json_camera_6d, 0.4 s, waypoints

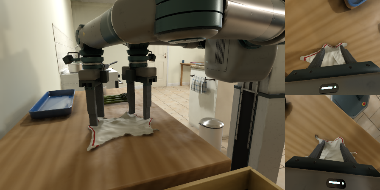R -12 65 613, 2 97 24, 70 16 -69, 66. L -153 77 573, 2 97 24, 5 -24 97, 67. Base. Camera 235, -2 -97 -24
{"right": {"position": [-0.012, 0.065, 0.613], "rotation": [0.709, -0.181, 0.681, 0.705, 0.161, -0.691], "gripper": 0.066}, "left": {"position": [-0.153, 0.077, 0.573], "rotation": [-0.999, 0.006, 0.051, 0.048, -0.243, 0.969], "gripper": 0.067}, "base": [0.000, 0.000, 0.000]}

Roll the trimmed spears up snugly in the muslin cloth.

{"right": {"position": [-0.015, 0.068, 0.616], "rotation": [0.703, -0.184, 0.687, 0.711, 0.159, -0.685], "gripper": 0.066}, "left": {"position": [-0.150, 0.081, 0.574], "rotation": [-1.000, 0.014, 0.024, 0.020, -0.244, 0.970], "gripper": 0.062}, "base": [0.000, 0.000, 0.000]}
